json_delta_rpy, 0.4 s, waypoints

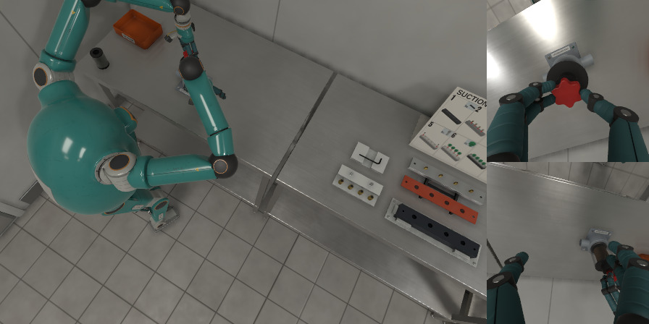R 447 -138 1156, 28 20 -94, -55 83 1, 122, tips 0 -71 145, 12 68 146, -12 68 146. L 527 92 1108, -1 0 -100, 11 99 0, 35, tips 0 27 144, 12 -26 146, -12 -25 145. Base. Camera 98 -716 2088, 27 27 -92, 76 -64 4

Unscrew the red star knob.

{"right": {"position": {"x": 0.5, "y": -0.6, "z": 0.0}, "thumb": {"thumb_x": 0.0, "thumb_y": 0.7, "thumb_z": -0.5}, "index": {"index_x": 0.0, "index_y": 0.4, "index_z": -0.1}, "middle": {"middle_x": 0.0, "middle_y": 0.4, "middle_z": -0.1}}, "left": {"position": {"x": 1.5, "y": -1.6, "z": 0.0}, "rotation": {"roll": 0.4, "pitch": -0.3, "yaw": 47.9}, "grip": 0.17, "thumb": {"thumb_x": 0.0, "thumb_y": -34.2, "thumb_z": -15.8}, "index": {"index_x": 0.0, "index_y": 26.3, "index_z": -10.2}, "middle": {"middle_x": 0.0, "middle_y": 24.8, "middle_z": -9.0}}, "base": {"forward": -0.1, "left": 0.0, "turn_left": 0.0}}
